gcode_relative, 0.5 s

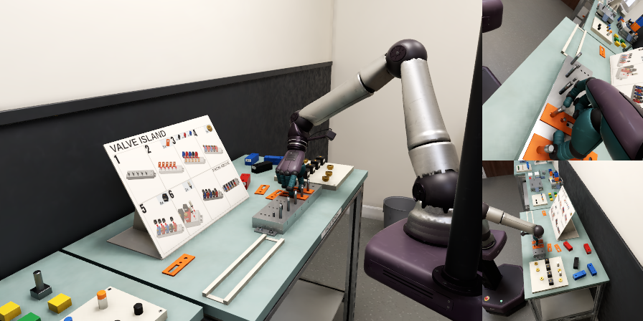R 438 83 38, -10 -2 -100, -38 92 2, 27, tips 15 15 107, 17 70 109, 7 45 63, -11 42 57, -22 42 52. Base. Camera -300 829 472, 77 -57 -29, -60 -80 -3

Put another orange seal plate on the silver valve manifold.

G91 G1 X-6.2 Y43.3 Z23.0 A0.2 B-0.5 C4.5 S50.2
M100 (thumb) 1.7 -12.4 17.1
M100 (index) -2.2 21.5 16.4
M100 (middle) -0.1 -0.2 8.9
M100 (ring) -0.5 -3.4 6.4
M100 (little) 0.7 -3.7 5.1
